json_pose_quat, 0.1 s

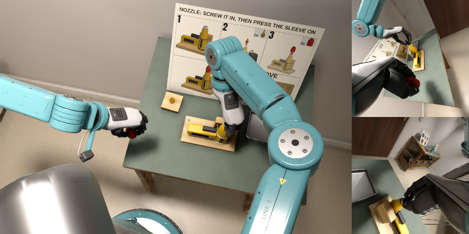R 485 -173 162, 0 1 -100, -86 -51 0, 12, tips 16 33 124, 24 58 126, 7 62 126. L 371 69 180, 0 0 -100, -64 77 0, 20, tips 15 -28 124, 23 -63 125, 7 -63 126. Base. Camera 157 -124 975, 34 11 -93, 31 -95 0
{"right": {"position": [0.485, -0.173, 0.162], "rotation": [0.002, -0.868, 0.497, 0.003], "gripper": 0.012, "thumb": [0.016, 0.033, 0.124], "index": [0.024, 0.058, 0.126], "middle": [0.007, 0.062, 0.126]}, "left": {"position": [0.371, 0.069, 0.180], "rotation": [0.000, -0.341, 0.940, 0.000], "gripper": 0.020, "thumb": [0.015, -0.028, 0.124], "index": [0.023, -0.063, 0.125], "middle": [0.007, -0.063, 0.126]}, "base": [0.000, 0.000, 0.000]}

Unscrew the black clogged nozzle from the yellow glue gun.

{"right": {"position": [0.484, -0.171, 0.161], "rotation": [-0.001, -0.836, 0.549, 0.000], "gripper": 0.015, "thumb": [0.015, 0.032, 0.124], "index": [0.024, 0.060, 0.125], "middle": [0.007, 0.064, 0.126]}, "left": {"position": [0.371, 0.070, 0.179], "gripper": 0.004, "thumb": [0.017, -0.048, 0.118], "index": [0.022, -0.053, 0.122], "middle": [0.007, -0.055, 0.123]}}
